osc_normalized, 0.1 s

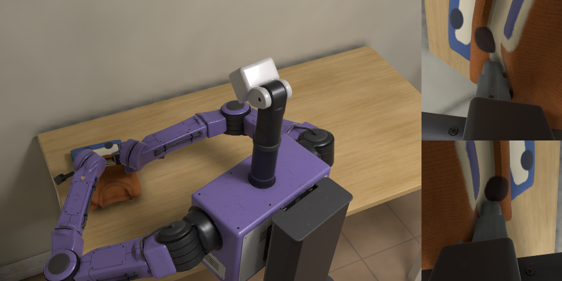R 562 63 66, 62 -23 -75, 70 -27 66, 0. L 609 186 66, 62 -23 -75, -70 27 -66, 0. Base. Camera -578 780 1466, 51 -49 -70, -67 -74 3

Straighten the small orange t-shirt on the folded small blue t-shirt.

[-0.044, 0.021, -0.001, 0.000, 0.000, 0.000, 1.00, -0.042, 0.016, 0.000, 0.000, 0.000, 0.000, 1.00, 0.000, 0.000, 0.000]
